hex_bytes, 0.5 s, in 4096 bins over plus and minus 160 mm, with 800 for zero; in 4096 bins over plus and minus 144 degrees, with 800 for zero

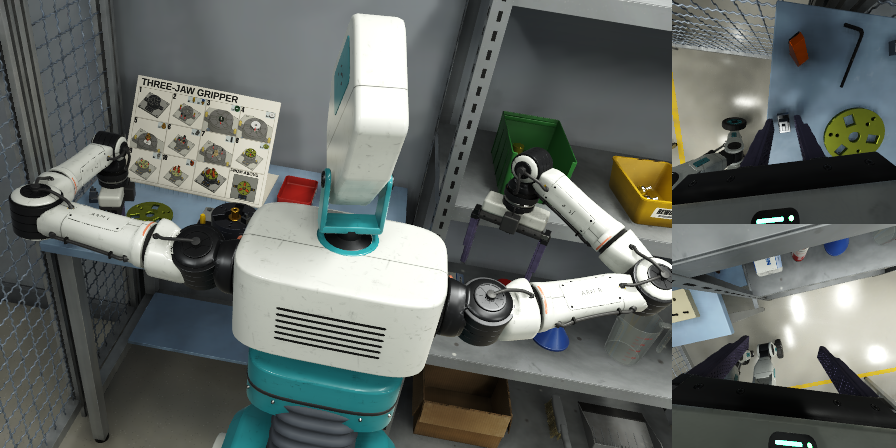R 448 787 997, 0 100 0, 88 0 -47, 128. L -422 940 1162, 0 100 0, -13 0 99, 38. Base. Camera 969, 7 58 81, 99 -12 0

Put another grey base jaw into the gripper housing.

8008008008008008000007FF8027C9800800800FFB800800800
